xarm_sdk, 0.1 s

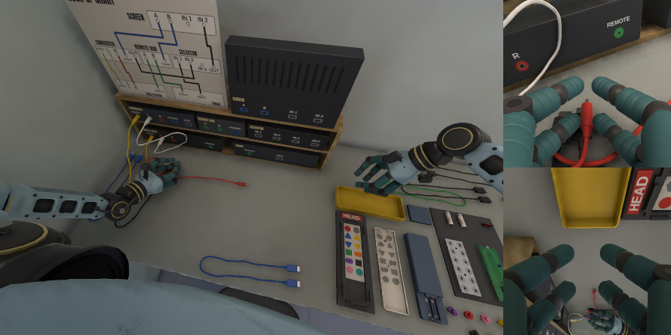R 512 -193 920, -4 50 -86, -100 -8 0, 20, tips 19 -18 131, 19 18 131, -19 18 131, -19 -18 131. L 444 405 840, 93 -20 -31, -27 -94 -19, 5, tips 19 11 131, 19 -10 131, -19 -13 131, -19 13 131. Base. Head 17 54. Camera 123 22 1421, 55 17 -81, 29 -96 0
right.set_servo_cartesian([512.0, -193.2, 919.8, -179.9, 30.2, -85.6])
right.set_gripper_position(154)
right.move_thumb(18.5, -18.0, 131.0)
right.move_index(18.6, 18.5, 131.1)
right.move_middle(-18.6, 18.0, 131.3)
right.move_ring(-18.6, -18.3, 130.8)
left.set_servo_cartesian([443.8, 404.7, 839.7, -148.5, -69.0, -45.6])
left.set_gripper_position(41)
left.move_thumb(18.5, 11.2, 131.1)
left.move_index(18.6, -10.3, 131.1)
left.move_middle(-18.6, -13.4, 131.4)
left.move_ring(-18.6, 13.0, 131.4)
base.move(0.0, 0.0, 0.0)
head.move(17.1, 54.4)

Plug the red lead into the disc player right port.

right.set_servo_cartesian([511.9, -193.3, 919.7, -179.9, 30.2, -85.6])
right.set_gripper_position(155)
right.move_index(18.6, 18.0, 131.1)
right.move_middle(-18.6, 18.2, 131.1)
right.move_ring(-18.6, -18.6, 130.8)
left.set_gripper_position(65)
left.move_thumb(18.5, 12.1, 131.4)
left.move_index(18.6, -12.4, 131.4)
left.move_middle(-18.6, -13.0, 131.1)
left.move_ring(-18.6, 12.6, 131.1)
base.move(0.1, 0.0, 0.0)
